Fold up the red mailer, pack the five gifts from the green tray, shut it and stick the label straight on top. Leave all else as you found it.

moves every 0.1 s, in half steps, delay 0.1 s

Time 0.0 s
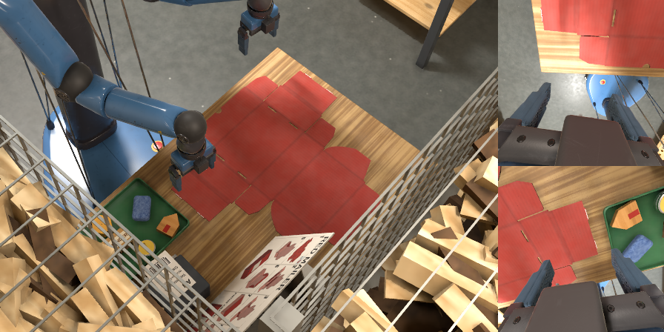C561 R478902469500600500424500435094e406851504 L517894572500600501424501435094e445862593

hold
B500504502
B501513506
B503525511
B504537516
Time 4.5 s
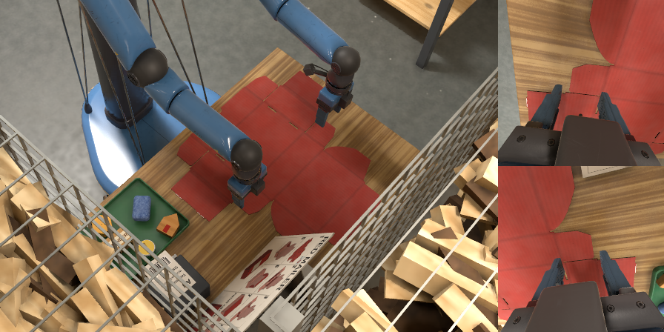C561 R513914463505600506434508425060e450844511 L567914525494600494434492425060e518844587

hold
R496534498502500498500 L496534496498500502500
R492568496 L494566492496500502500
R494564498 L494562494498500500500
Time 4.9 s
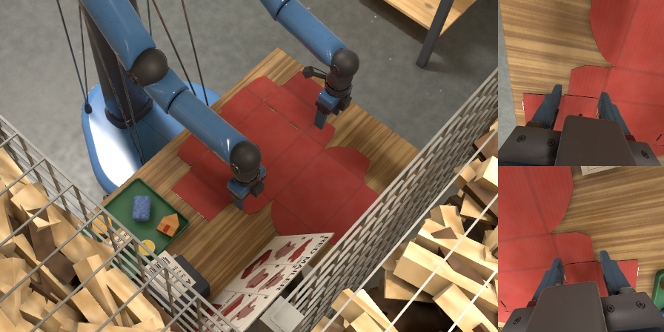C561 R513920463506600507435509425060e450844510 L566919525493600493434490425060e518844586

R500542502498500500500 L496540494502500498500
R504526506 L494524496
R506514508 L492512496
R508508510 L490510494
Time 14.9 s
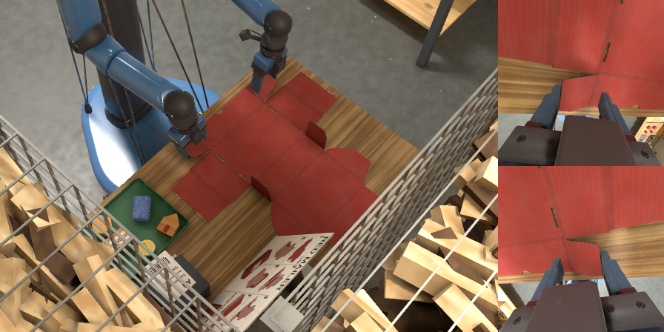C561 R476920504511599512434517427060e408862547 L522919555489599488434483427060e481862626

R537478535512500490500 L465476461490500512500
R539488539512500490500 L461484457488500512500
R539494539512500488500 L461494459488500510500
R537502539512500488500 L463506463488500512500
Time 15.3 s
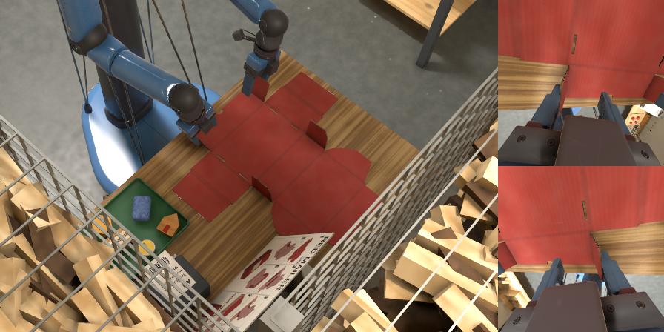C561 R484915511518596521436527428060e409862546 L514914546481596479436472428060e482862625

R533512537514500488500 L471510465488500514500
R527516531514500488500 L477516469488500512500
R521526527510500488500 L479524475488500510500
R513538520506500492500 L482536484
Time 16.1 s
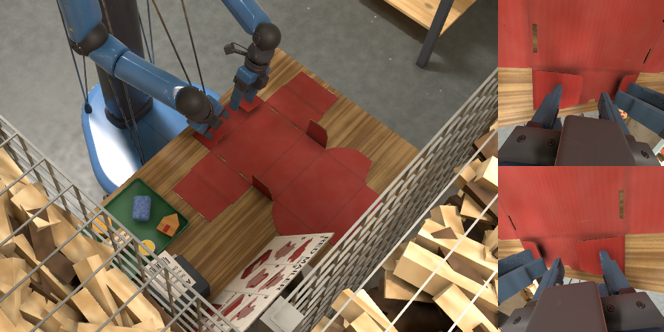C561 R491921520526592529439539431060e409862546 L507920538474592471439461431060e482862624

R469468457479500519500 L539468535520500483503
R481486446477500521500 L551490525523500479500
R502502432477500521493 L564506506523500481492
R524506419486500514500 L573512476514500488500
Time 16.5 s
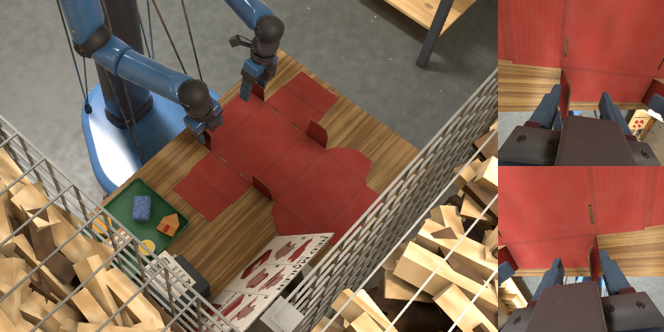C561 R487916510513598515435519427060e411862545 L516915544487598485435480427063e483862622

R534504411494500506476 L575510452504500498463
R508504406494500506500 L556518439494500506500
R474506407492500508460 L528528435488500510460
R454506411490500508471 L508530438484500512463
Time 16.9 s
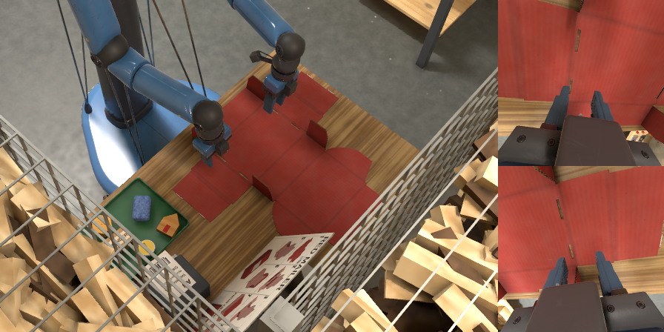C561 R491918490506599508434510426040e423860535 L530919533486598486435481427030e492860609

R450504411490500506474 L499524446484500514500
R450506409490500506500 L499514468490500508500
R450510409492500508495
R446520417494500506500
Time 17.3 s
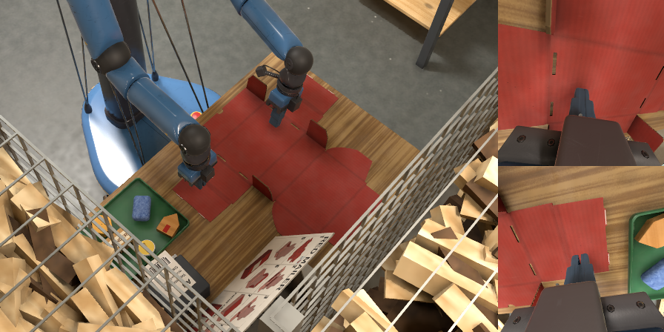C561 R480919470501600502434502425000e425859529 L531923524479595478436470429000e498857602

R446526431
R465518463
R488504490
hold
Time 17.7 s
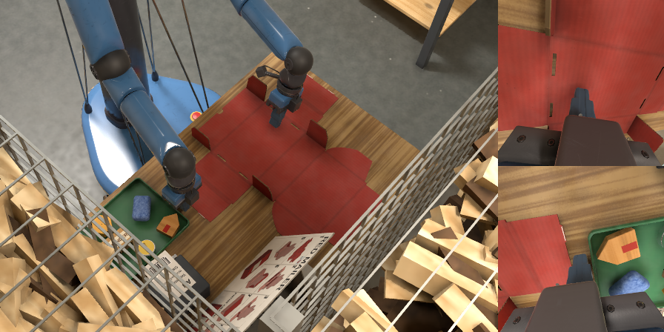C561 R471923457500600500434500425000e425857522 L531924524479595478436470429000e498857602

hold
R500500502
hold
hold
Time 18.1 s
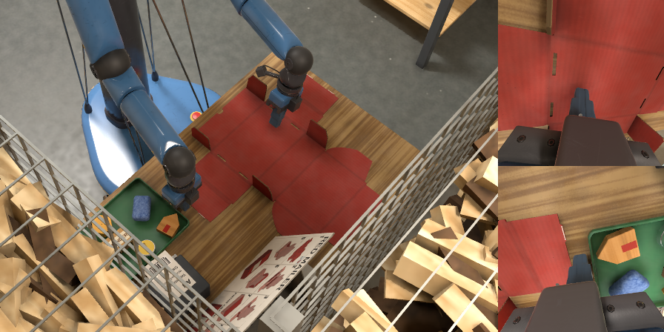C561 R471923458500600500434500425000e425857523 L531924524479595478436470429000e498857602

R498500500
hold
hold
hold
R504510502 L504514502
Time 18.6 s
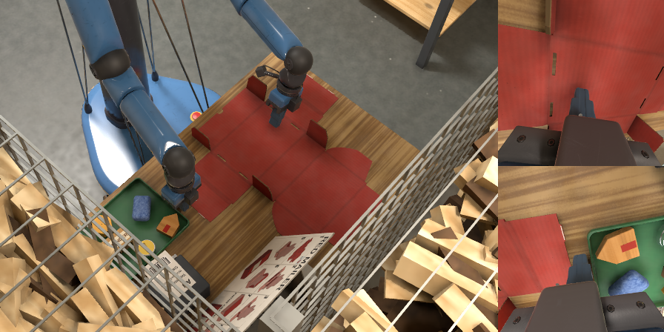C561 R471923457500600500434500425000e425857523 L531924524479595478436470429000e498857602

R508520502 L506526504
R504522500498500502500 L506524504
R502518500 L504516500
R504516502498500502500
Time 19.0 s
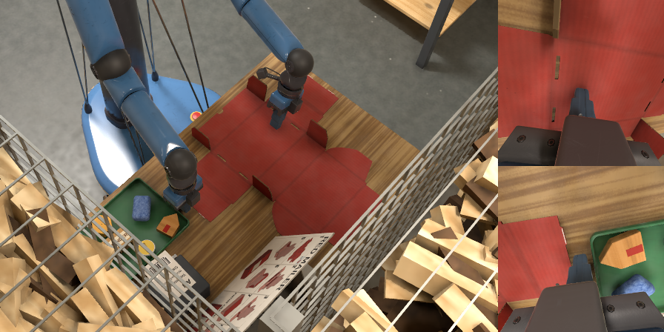C561 R472927458499600499434499425000e426857522 L531927524479595478436469429000e499857602

R508512502
R512508504 L502514502
R516506508
R516506510
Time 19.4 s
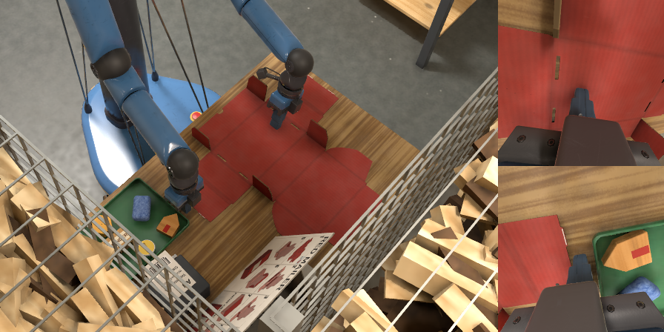C561 R472929459498600498434497425000e426857523 L531927524479595477436469429000e499857601

R516504510
R512500506
R510490504
R512470504504500498500
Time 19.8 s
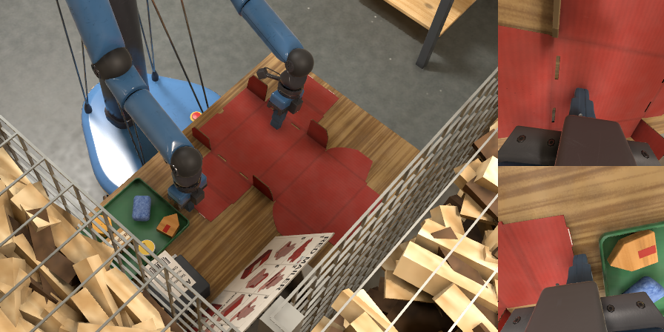C561 R474929460498600498434497425000e427857523 L532927525479595478436470429000e499857602

R514454508504500496500
R518450516 L498514500500500502500
R521454525
R527462531500500496500
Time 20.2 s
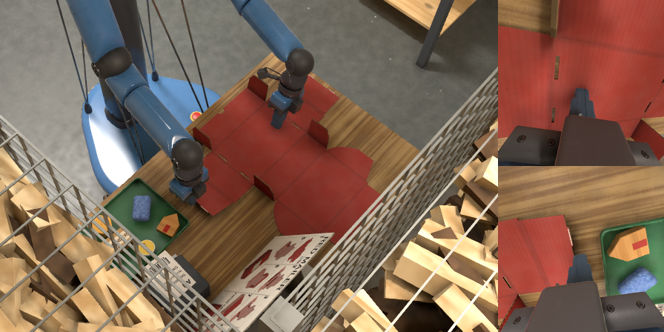C561 R476920461499600498434498425000e427857524 L532927525479595477437469429000e499857602

R533474535498500494500
R539490539498500494500
R543506543500498494500
R543510541500498496500
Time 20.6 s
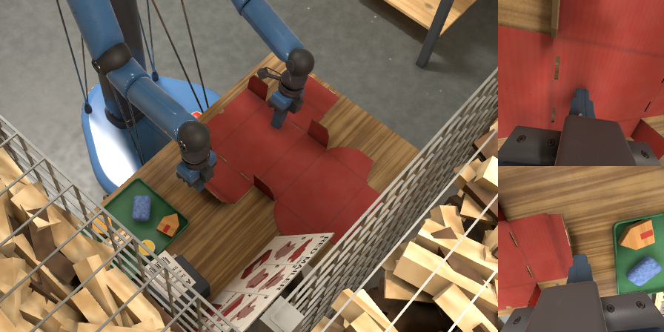C561 R482913468502600496433498426000e426858528 L532927525479595477436469429000e499856601

R541500539498500496500
R539482539500500494500
R537468539504500490500
R541466541506500490500
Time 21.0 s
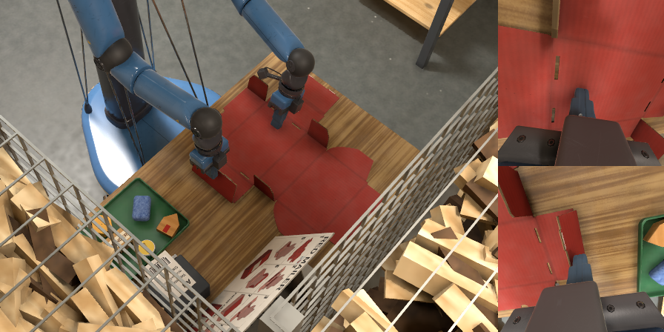C561 R490912477505600495434500425000e426859531 L532927525479595477437469429000e499857602

R545474543506500492500
R549486547506498494500
R551500551508498494500
R551514551512500496500
